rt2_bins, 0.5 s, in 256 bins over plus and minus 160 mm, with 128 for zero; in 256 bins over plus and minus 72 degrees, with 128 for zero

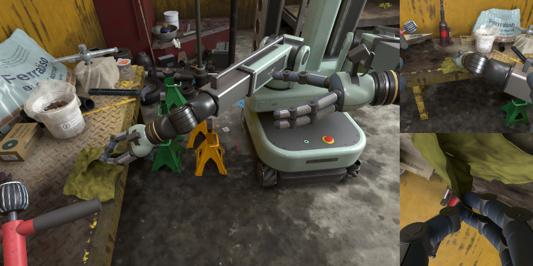R 449 -792 534, 3 -91 -41, 86 23 -45, 0, tips 0 -4 146, 12 5 148, -12 3 147. L 541 -370 759, -27 -95 -18, -96 28 0, 126, tips 0 75 145, 12 -74 147, -12 -74 147. Camera 916 -546 1024, -73 3 -68, 8 100 -4

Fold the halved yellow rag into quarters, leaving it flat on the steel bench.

0 149 133 109 128 150 138 254 128 128 128 128 128 128 128 128 128 128 128 128 128 128 128 0 128 128 128 128 128 128 128 128 128
